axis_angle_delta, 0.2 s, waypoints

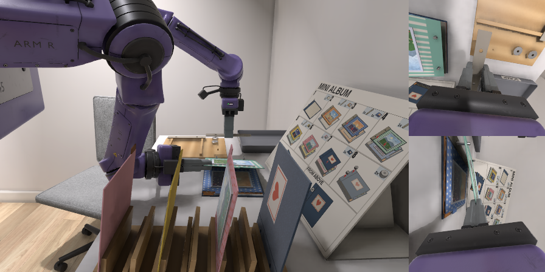R 509 29 73, 99 3 -13, 12 25 96, 1. L 644 236 86, 0 0 -100, 28 96 0, 23. Base. Camera 342 -581 348, 25 92 -30, 97 -26 0

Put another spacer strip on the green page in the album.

right position: 0.0 0.0 0.1; rotation: 0.75 -0.62 -0.22 0.1; gripper: 1.5
left position: 0.0 0.0 0.0; gripper: 0.0
base: 0.0 0.0 0.0
